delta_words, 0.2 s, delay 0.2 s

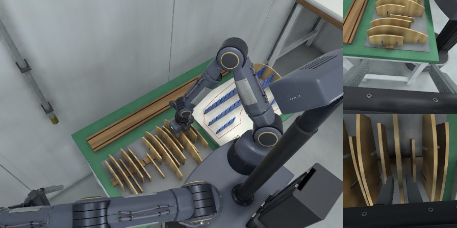R 102 1117 643, 0 100 0, 79 0 61, 22. L -322 980 269, 61 64 46, 61 0 -79, 110. Base. Camera 1191, 5 83 56, 100 -5 0

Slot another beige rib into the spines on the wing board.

R right 3 down 2 near 1 tipnear 1 cw 1 close 22 L right 0 B500500500
